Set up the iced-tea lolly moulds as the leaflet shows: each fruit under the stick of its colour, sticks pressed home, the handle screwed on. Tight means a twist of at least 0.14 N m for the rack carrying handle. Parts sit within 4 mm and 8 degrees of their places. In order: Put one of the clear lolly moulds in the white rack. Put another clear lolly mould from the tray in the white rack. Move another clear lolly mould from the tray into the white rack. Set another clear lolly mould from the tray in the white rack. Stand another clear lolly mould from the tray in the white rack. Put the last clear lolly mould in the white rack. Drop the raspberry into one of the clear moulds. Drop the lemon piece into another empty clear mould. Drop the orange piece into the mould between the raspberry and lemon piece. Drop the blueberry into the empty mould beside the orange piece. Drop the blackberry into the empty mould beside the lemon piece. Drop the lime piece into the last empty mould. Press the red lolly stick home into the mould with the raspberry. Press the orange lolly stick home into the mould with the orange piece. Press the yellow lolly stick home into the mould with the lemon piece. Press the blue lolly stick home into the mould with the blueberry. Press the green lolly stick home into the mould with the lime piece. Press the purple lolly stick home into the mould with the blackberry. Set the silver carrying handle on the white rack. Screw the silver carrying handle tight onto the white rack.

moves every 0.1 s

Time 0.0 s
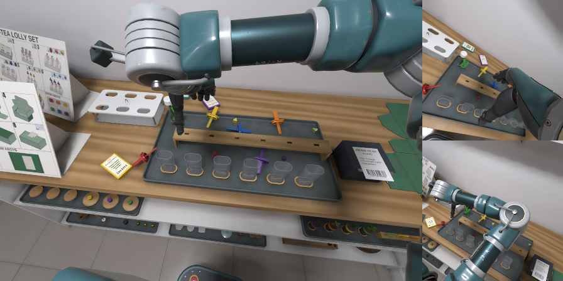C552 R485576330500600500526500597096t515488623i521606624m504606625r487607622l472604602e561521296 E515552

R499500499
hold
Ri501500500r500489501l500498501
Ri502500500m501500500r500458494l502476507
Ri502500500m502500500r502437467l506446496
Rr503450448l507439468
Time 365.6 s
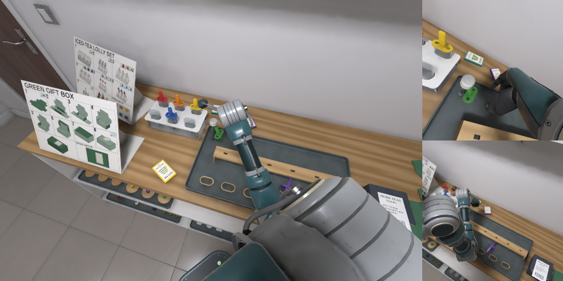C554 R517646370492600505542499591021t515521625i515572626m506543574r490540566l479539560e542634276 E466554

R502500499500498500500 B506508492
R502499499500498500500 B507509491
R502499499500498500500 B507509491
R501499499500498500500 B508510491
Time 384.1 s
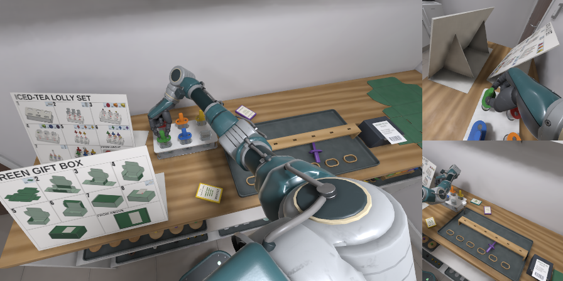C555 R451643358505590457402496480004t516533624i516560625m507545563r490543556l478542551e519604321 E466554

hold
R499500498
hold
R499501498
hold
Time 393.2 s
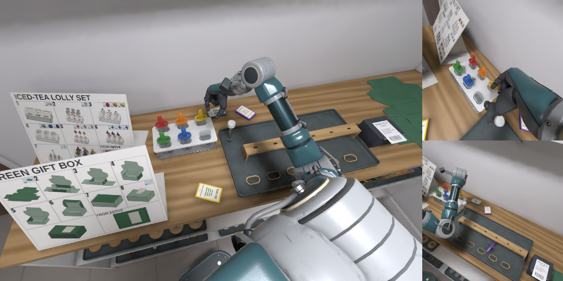C555 R502621366479596483437500578021t515522625i516572626m507544574r490540566l479539560e569615298 E466554

R535501501501519498500
R535501502501519498500
R535501502501519499500
R534501502501518499500
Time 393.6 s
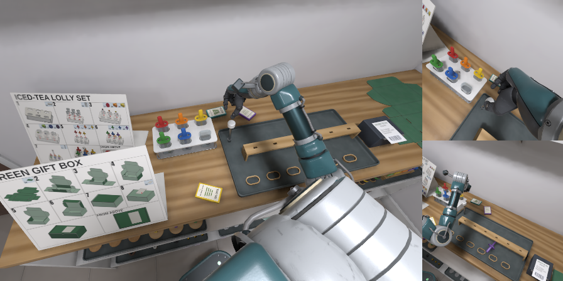C555 R517622368477597490461500592021t515522625i516572626m507544574r490540566l479539560e574616289 E466554

R534501500501518499500
R535502498501519500500
R536505496501519501500
R536507495501518502500
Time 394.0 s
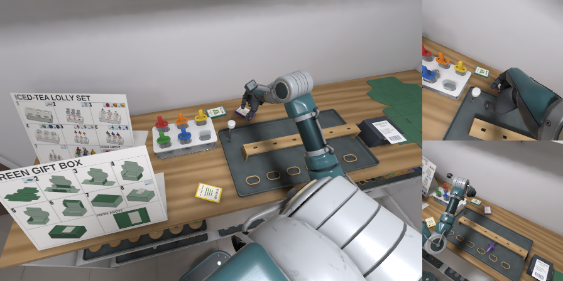C555 R531623368474597498487499599021t515522625i516572626m507544574r490540566l479539560e576619280 E466554

R536507493501518503500
R536507492501518503500
R536507492501518503500
R537507493501519503500
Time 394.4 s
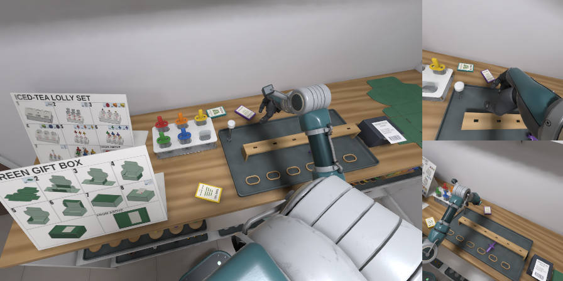C554 R546626366470595507513497599021t515522625i516572626m507544574r490540566l479539560e575623269 E466554

R537507493501519503500
R537508492501518503500
R537508493501518503500
R537508494501519503500
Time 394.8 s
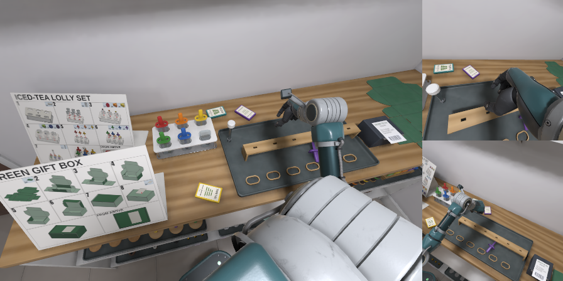C554 R562629364468593516539497592021t515522625i516572626m507544574r490540566l479539560e572626261 E466554

R536508495501519503500
R535508493501518503500
R534509492501518503500
R533510492501519503500
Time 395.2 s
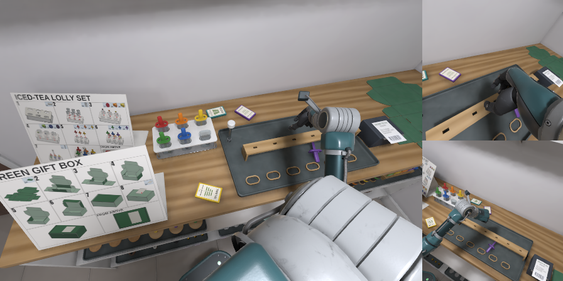C554 R578633362469592526562499578021t515522625i516572626m507544574r490540566l479539560e568628257 E466554

R530511492502519503500
R527511491504518503500
R524513489505518502500
R522515488505518502500
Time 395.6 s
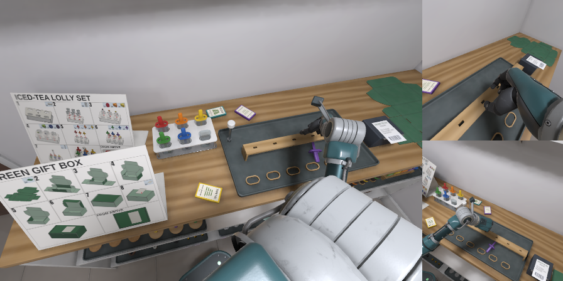C554 R590638359474589538581499559021t515522625i516572626m507544574r490540566l479539560e561632253 E466554

R520517489505518502500
R520518490505519502500
R521518489505519501500
R522516489505518501500
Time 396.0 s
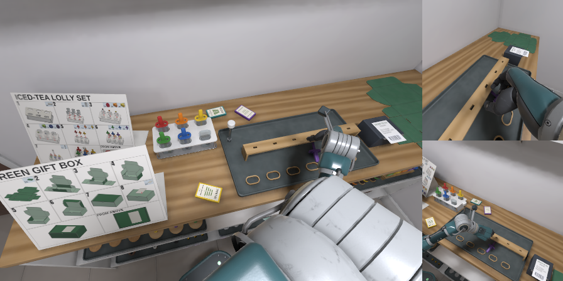C554 R599645355483585550594498535021t515522625i516572626m507544574r490540566l479539560e550635251 E466554

R522516488505518502500
R521516489505518502500
R518515490504516502500
R513511493503512501500
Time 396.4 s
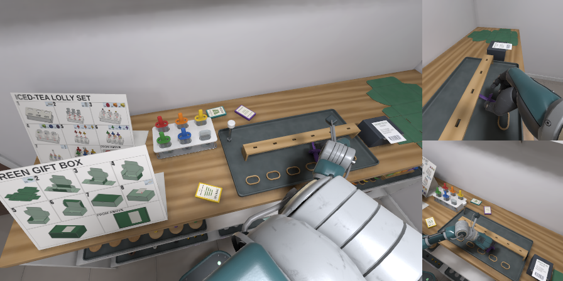C554 R609651351494581559599500511021t515522625i516572626m507544574r490540566l479539560e541637253 E466554

R508507496502508500500
R503506498
R499508499
R499511499
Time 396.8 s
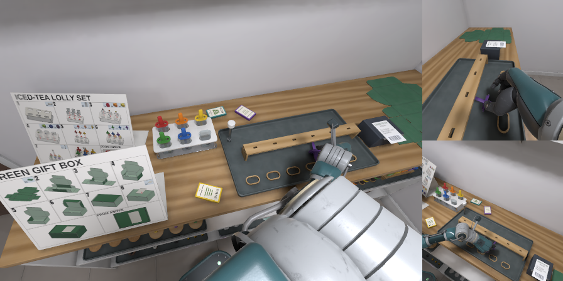C554 R611655350498579561600500504021t515522625i516572626m507544574r490540566l479539560e538637254 E466554

R499513500
R499514501
R498514501
R498514501
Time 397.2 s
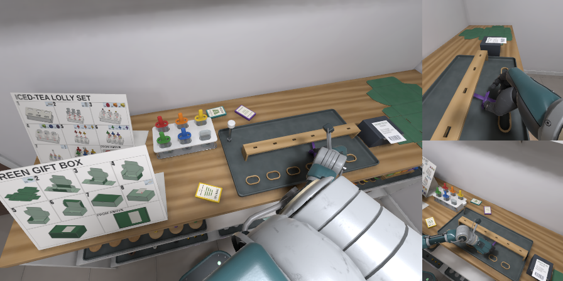C554 R611661351498579561600500504021t515522625i516572626m507544574r490540566l479539560e537637254 E466554

R499511501
R500508501
R500505500
hold
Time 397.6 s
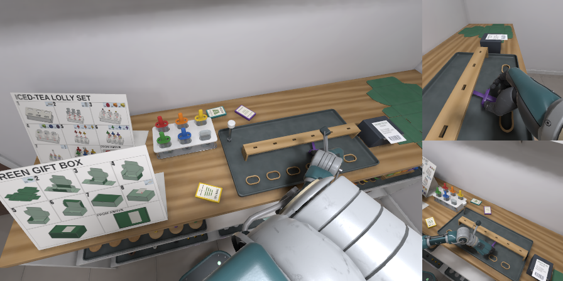C554 R611665351498580561600500504021t515522625i516572626m507544574r490540566l479539560e537637254 E466554

R499500499
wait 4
R499499500
hold
hold
hold
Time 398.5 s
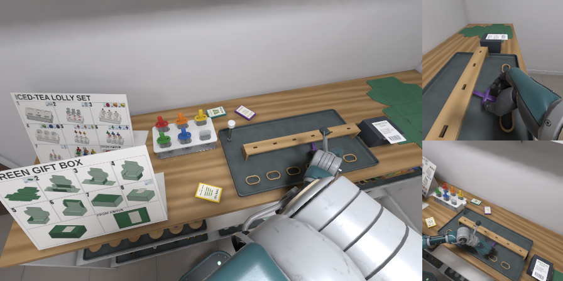C554 R611665351498580561600500504021t515522625i516572626m507544574r490540566l479539560e536637254 E466554

R499502499
R499504498
R499506498
R499508497
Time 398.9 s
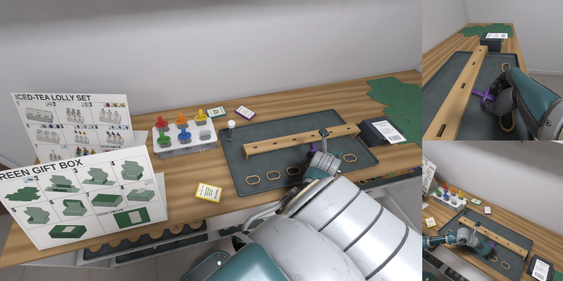C554 R611667351498580561600500504021t515522625i516572626m507544574r490540566l479539560e536637254 E466554

R499510498
R500510499
R500507500
R499505499
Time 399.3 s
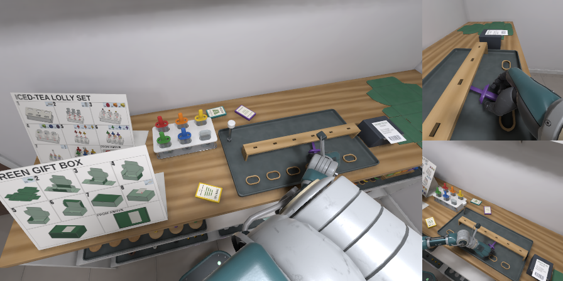C554 R611671351498580561600500504021t515522625i516572626m507544574r490540566l479539560e536637254 E466554

hold
hold
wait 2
R500500499
R501500499
